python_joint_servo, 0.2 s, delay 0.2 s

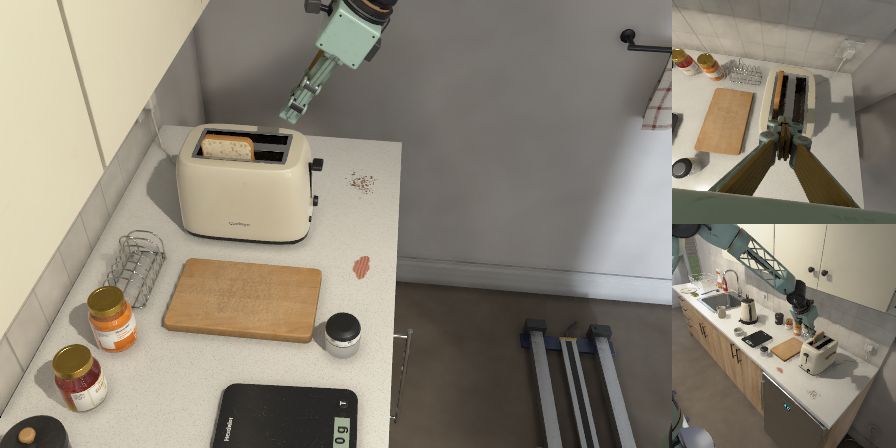R joints 29 32 97 32 27 -55, 883 -374 288, 51 0 -86, 0 -100 1, 0. Torso joints 195. Camera 706 645 925, 7 -74 -66, -99 -10 2
arm.servo_j([0.500, 0.558, 1.694, 0.561, 0.471, -0.952])
arm.gripper.move(0.000)
torso.move(0.195)

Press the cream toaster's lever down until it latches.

arm.servo_j([0.563, 0.559, 1.855, 0.832, 0.382, -1.291])
